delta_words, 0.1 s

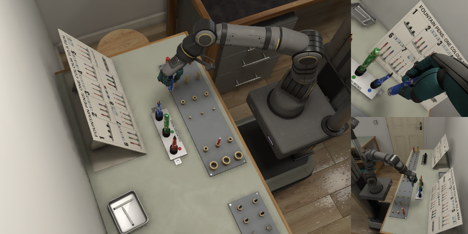R 21 1081 641, 1 100 0, -93 1 -38, 11, tips 12 27 104, 18 50 105, 3 52 105. Base. Camera 2148, 3 90 43, 100 -3 0

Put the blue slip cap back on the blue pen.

R left 27 up 1 near 25 tipaway 0 close 11t500509497i499495498m501496498 B500500500
